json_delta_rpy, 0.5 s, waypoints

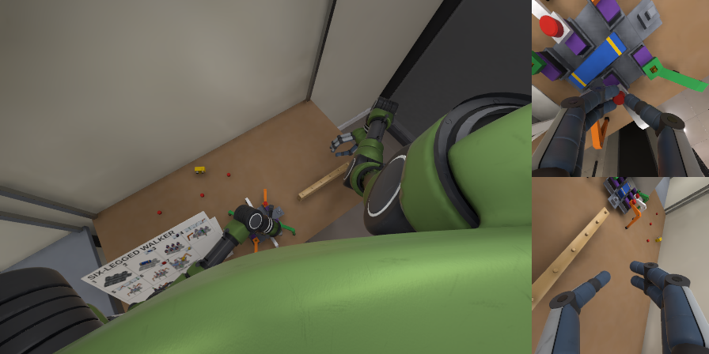R 426 -457 183, 1 81 -59, 44 53 73, 27, tips 0 -22 146, 12 21 147, -12 22 147. L 203 -70 93, 0 1 -100, -50 -86 -1, 8, tips 0 14 145, 12 -10 146, -12 -12 146. Base. Camera 87 -20 1006, 36 -12 -93, -32 -95 0

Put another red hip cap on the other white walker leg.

{"right": {"position": {"x": 0.1, "y": 0.0, "z": 0.0}, "thumb": {"thumb_x": 0.0, "thumb_y": 0.5, "thumb_z": -0.6}, "index": {"index_x": 0.0, "index_y": 0.1, "index_z": 0.0}, "middle": {"middle_x": 0.0, "middle_y": 0.1, "middle_z": -0.1}}, "left": {"position": {"x": -0.6, "y": 0.6, "z": -1.3}, "grip": 0.12, "thumb": {"thumb_x": 0.0, "thumb_y": 4.4, "thumb_z": 0.4}, "index": {"index_x": 0.0, "index_y": -4.2, "index_z": 0.4}, "middle": {"middle_x": 0.0, "middle_y": -4.3, "middle_z": 0.4}}, "base": {"forward": 0.1, "left": 0.1, "turn_left": 0.0}}
